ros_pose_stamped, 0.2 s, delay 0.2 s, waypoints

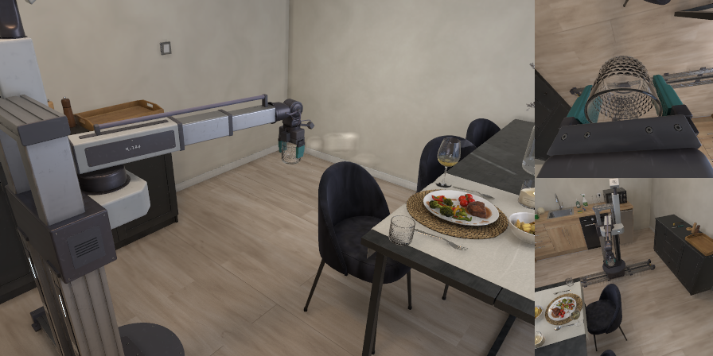R 777 -144 145, 0 0 -100, 0 -100 0, 81. Base. Camera -399 -1143 786, 64 62 -44, 69 -72 0
pose: {position: {x: 0.7770, y: -0.1441, z: 0.1449}, orientation: {x: 1.000, y: 0.000, z: 0.000, w: 0.000}}
gripper: {position: 0.0815}
base: {forward: 0.0000, left: 0.0000, turn_left: 0.000}

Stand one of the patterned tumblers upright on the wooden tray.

pose: {position: {x: 0.7771, y: -0.1440, z: 0.1452}, orientation: {x: 1.000, y: 0.000, z: 0.000, w: 0.000}}
gripper: {position: 0.0715}
base: {forward: -0.0009, left: 0.1303, turn_left: 0.000}
